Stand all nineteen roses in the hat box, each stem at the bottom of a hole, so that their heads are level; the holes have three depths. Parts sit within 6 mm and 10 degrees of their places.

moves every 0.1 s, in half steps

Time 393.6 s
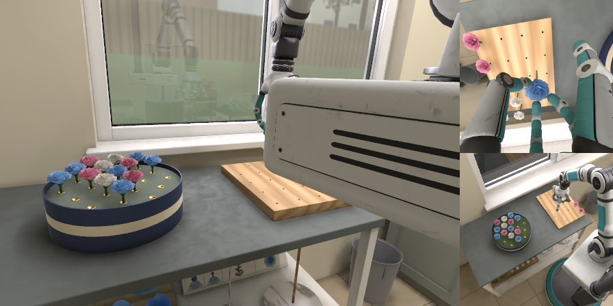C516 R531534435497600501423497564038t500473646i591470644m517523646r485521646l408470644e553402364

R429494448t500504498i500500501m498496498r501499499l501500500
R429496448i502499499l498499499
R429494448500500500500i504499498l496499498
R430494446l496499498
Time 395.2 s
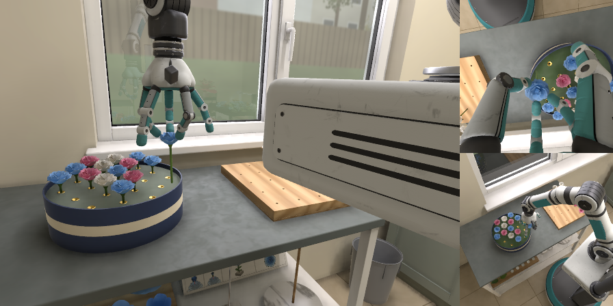C516 R467531389500600500423500564038t500473646i589471645m517523646r485521646l410471644e529399344

R451496465500500500500
R463502472
R477512481
R490516489
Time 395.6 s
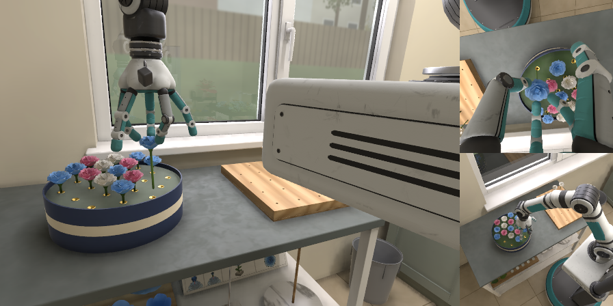C516 R460533384501600500423500564038t500473646i589471645m517523646r485521646l410471644e524401342

R498516496m496494497r501498499l501500501
R503510499499500502500
hold
R503498499
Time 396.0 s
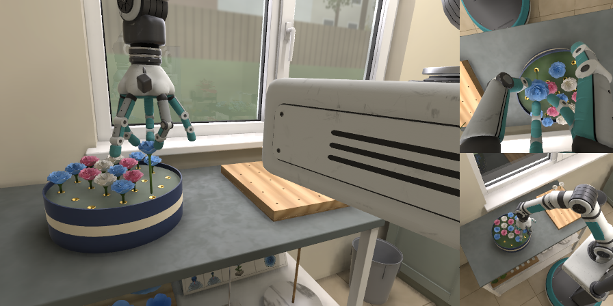C516 R459535383500600500423500564038t500473646i589471645m517523646r485521646l411471645e522402343

hold
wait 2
R504498500
R506498501
hold
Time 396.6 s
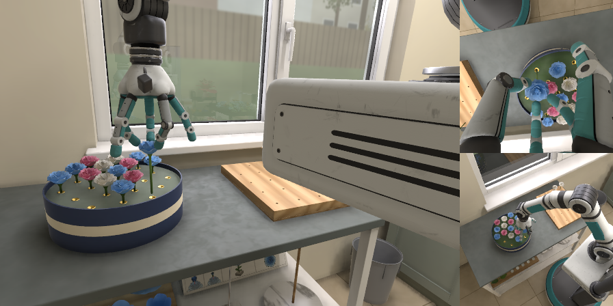C516 R460535384500600500423500564038t500473646i589471645m517523646r485521646l411471645e523402343

hold
hold
R503500499501500498500
R501502498504500498500
R501504498
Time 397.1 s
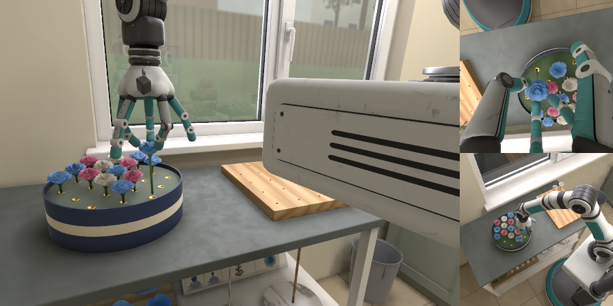C516 R460535383501600501423500564038t500473646i589471645m517523646r485521646l411471645e522402343

R503506499503500499500
R504508500
R503510499m497493497r501499500
R503510499
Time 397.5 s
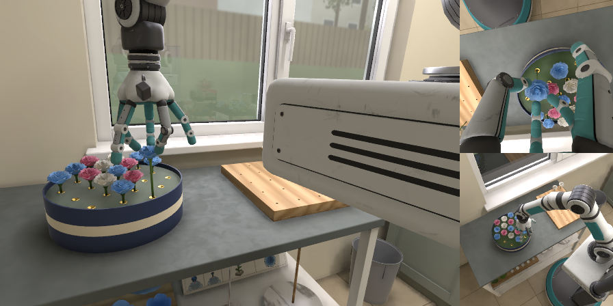C516 R460538383501600502423500564038t500473646i589471645m517523646r484521646l411471645e521403343

R503510499
R504510498
R504510498
R503508499t500504498i502499499m498495498r501500500l498499499
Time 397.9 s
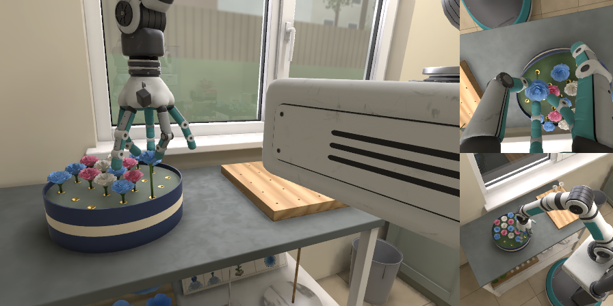C516 R460540383501600502423500564038t500473646i589471645m517523646r484521647l411471645e520404344

R503508499i504498498l496499498
R503510499i505498498l495498497
R504510500t500505498m497494498l496499498
R504510500i501500500r502499499
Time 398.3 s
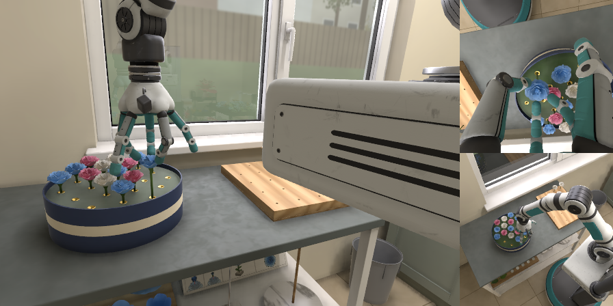C516 R460543383501600502423500564039t500473646i594469643m517523646r485522647l406469643e519405345

R503510499t500506498i498501501m497493498r502498499l501500501
R503508499i497501501m497493497l503501502
R503508499t500506497i497501501l504501502
R503510499t500504498m497495498r501500500l502501501
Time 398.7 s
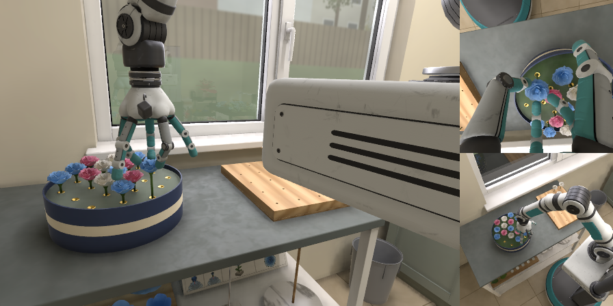C516 R460545383501600502423500564038t500473646i591470644m517523646r485521646l409470644e517406346

R503510499i502499499l499500499
R503508499t500505498i503499499l497499498
R504508498m497494498r501499500
R503510499t500506497i499500500m497493497r502498499l499500500
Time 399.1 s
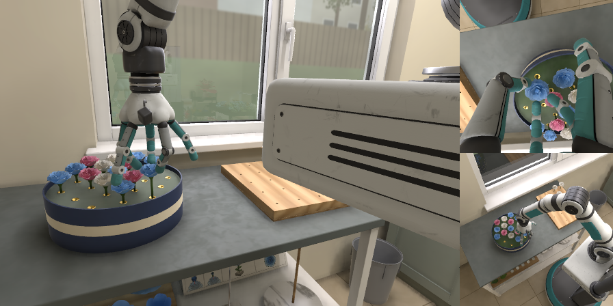C516 R460548383501600502423500564039t500473646i594469643m517523646r485522647l407470643e516408346

R503510499i497501501l502501501
R503510499l503501502
R504510498i498501501r501498499l503501502
R503508499l502501501
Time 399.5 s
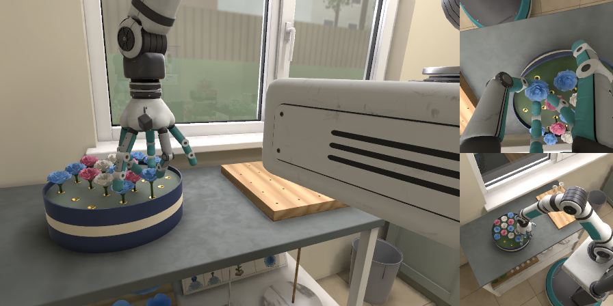C516 R460550383501600502423499564038t500473646i591471644m517523646r485521646l409471645e515409347

R503508499
R503510499
R501510498
R502510497
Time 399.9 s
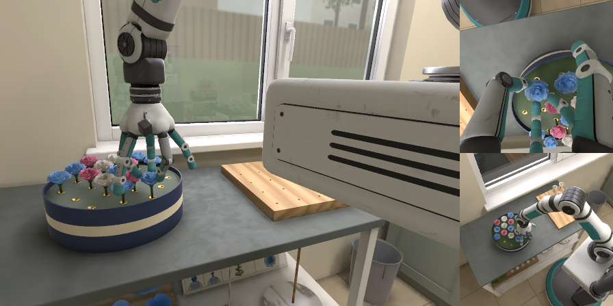C516 R460553383501600502423499564038t500473646i590471644m517523646r485521646l410471645e514410348

R504510498
R503496499
hold
hold
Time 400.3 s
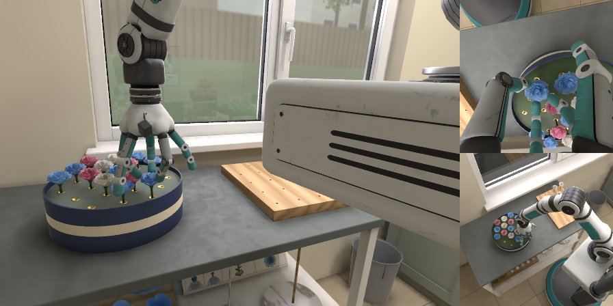C516 R460553383501600502423500564038t500473646i590471644m517523646r484521646l410471645e514410348

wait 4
R503500499
hold
R503502499
R503504499
R503504499
R503504499
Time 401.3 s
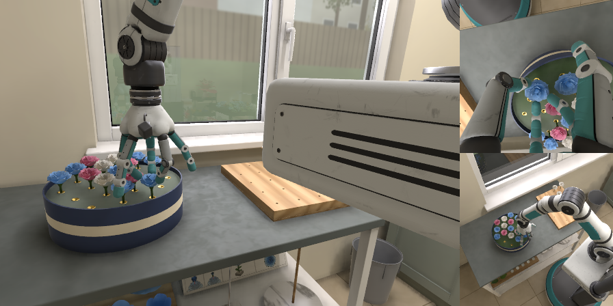C516 R460554383501600502423500564038t500473646i590471644m517523646r484521646l410471645e513411348

R502504501
R502504501
R503502499
R503502499
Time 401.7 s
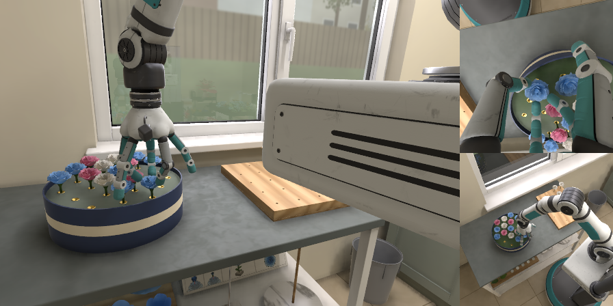C516 R460555383501600502423500564038t500473646i590471644m517523646r484521646l410471645e513412349

R503502499
R503504499
R503504499
R503498499
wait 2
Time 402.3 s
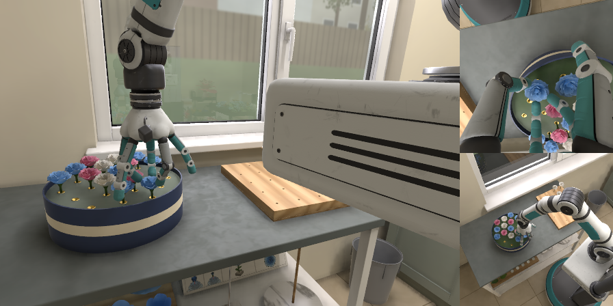C516 R460555383501600502423500564038t500473646i590471644m517523646r484521646l410471645e512412349

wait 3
Rt500504499m498495498r502499499l501500500
R504498500t500501500m499498500r501500500l501500500
Rt500499500m500501500r500501500l499500500
Rr499501500l499500500
Rm501501500
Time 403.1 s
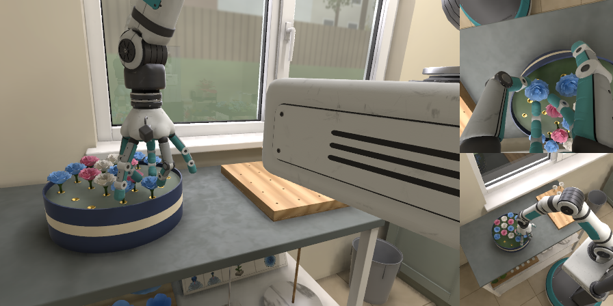C516 R460555383501600502423500564041t500471646i590471644m517524646r484522646l410471645e513412349

Rt500499500r499501500
Rt500497500m502502500r498503500
hold
Ri505498497r498503500l495498497
Rt500499500i512496493r498503500l487495492
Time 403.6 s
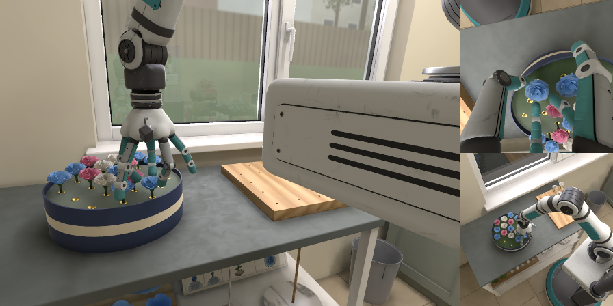C516 R460555383501600502423500564046t500468646i591471644m519526646r482524646l409471645e512412349

Rt500499500i513496492l485495490
Rt500499500i515495490l487496491
Rt500499501i512496491m501501501l490497493
Ri509497493l493498495
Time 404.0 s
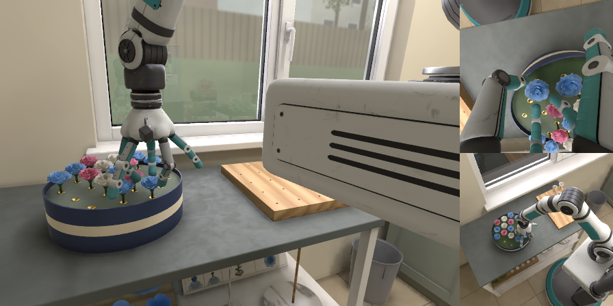C516 R460555383501600502423500564049t500467646i607465634m519526646r481526646l393465634e512412349

Rl495498495
hold
R503490499l497499497
R503480499i501500499l498499498
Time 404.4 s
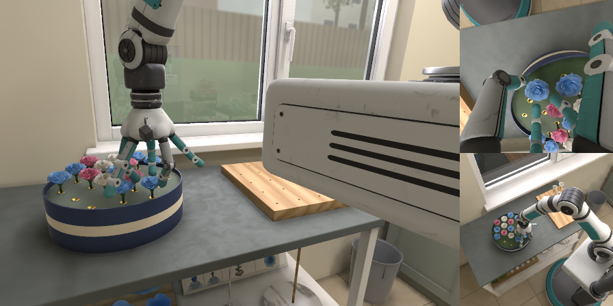C516 R460554383501600502423500564050t500467647i612464630m520527647r480527646l391465633e513411348

R503470499
R503462499l496499496
R504452500
R510444504t500498500m500501500r499501501l496499496
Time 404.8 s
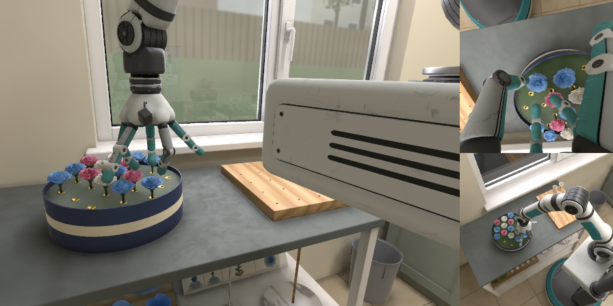C516 R460546383501600502423499564050t500467647i613464629m520527647r480527646l390464632e517407346

R530450509500504500500t500497500m501502500r498503501l497499497
R551460516499508502500
R572478524499508502500r499502500
R585494530500510500500
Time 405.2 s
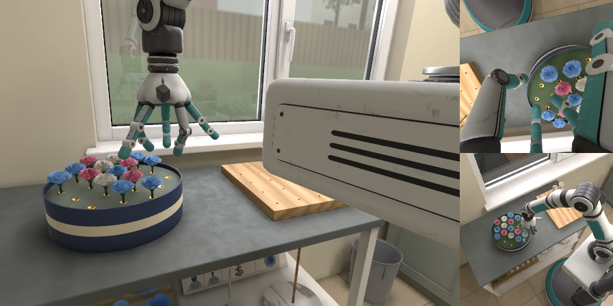C516 R470538387500600502426499567055t500464647i613464629m521529647r479529647l390464632e526401345

R588502529500510500500
R588504529500510500500
R589504532500510500500
R591504531500510500500
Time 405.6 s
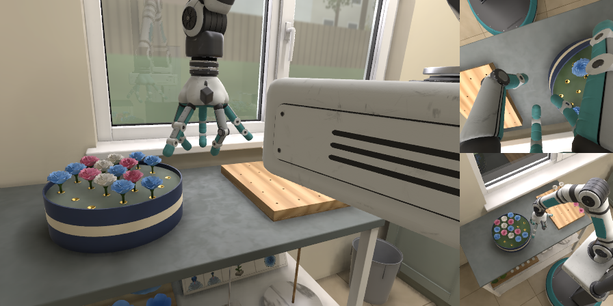C516 R489539394500600501431499573056t500464647i613464629m521529647r479529647l390464632e535398347

R590502533502510501500
R589500532502508501500
R590502530500508500500
R590504530500510500500
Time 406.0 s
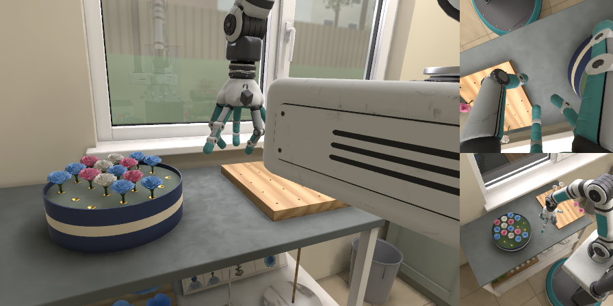C516 R508540401499600502436498577056t500464647i613464629m521529647r479529647l390464632e543396349

R588504529500510500500
R588504529503510499500
R587506526503510499500
R588506525500510500500
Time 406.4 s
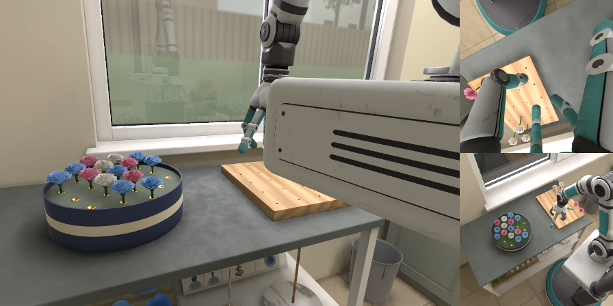C516 R527541408498600502443497582056t500464647i613464629m521529647r479529647l390464632e551395352

R588504529500510500500
R590502530500510500500
R591502529500510500500
R591502529501510498500
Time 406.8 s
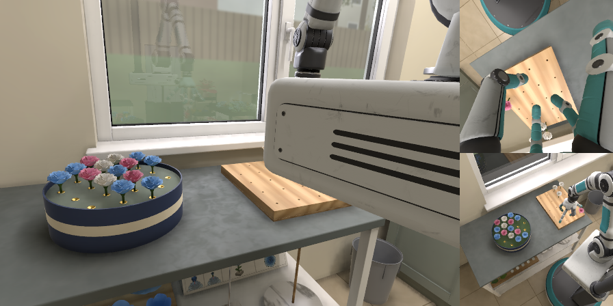C516 R547542414497600502449497586056t500464647i613464629m521529647r479529647l390464632e559396356

R588504529503510499500
R588504529502510501500
R588502529500510500500
R588504529500510500500
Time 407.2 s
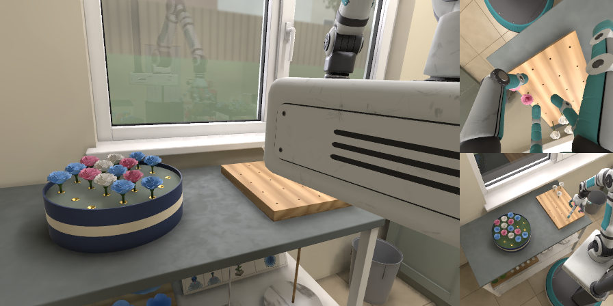C516 R566543421496600502456496590056t500464647i613464629m521529647r479529647l390464632e567398360

R586512528501510498500
R578522526501510498500
R554542520
R528560513500502500500
